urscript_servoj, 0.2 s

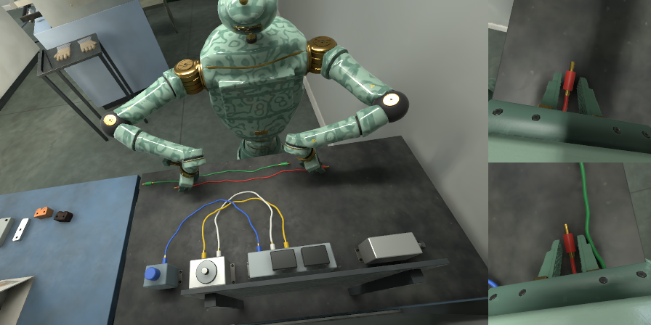R joints 96 62 -115 129 103 -123 26, 359 -367 16, 1 -52 -86, -100 0 -1, 25. L joints 98 29 -116 122 121 -124 49, 361 214 16, 0 53 -85, 100 -1 -1, 26. Torso joints 296. Base. Camera 825 -45 809, -56 -5 -83, 9 99 -12
servoj([1.6724, 1.0737, -2.0096, 2.2532, 1.8019, -2.1531, 0.4451]) # right
rq_move(197) # right
servoj([1.7107, 0.5030, -2.0275, 2.1257, 2.1146, -2.1691, 0.8486]) # left
rq_move(194) # left
set_torso([0.296])
set_base([0.000, 0.000, 0.0000])

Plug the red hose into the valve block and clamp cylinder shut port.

servoj([1.6718, 1.0737, -2.0092, 2.2522, 1.7996, -2.1517, 0.4442]) # right
rq_move(254) # right
servoj([1.7108, 0.5010, -2.0287, 2.1276, 2.1151, -2.1682, 0.8512]) # left
rq_move(255) # left
set_base([0.000, 0.000, 0.0005])
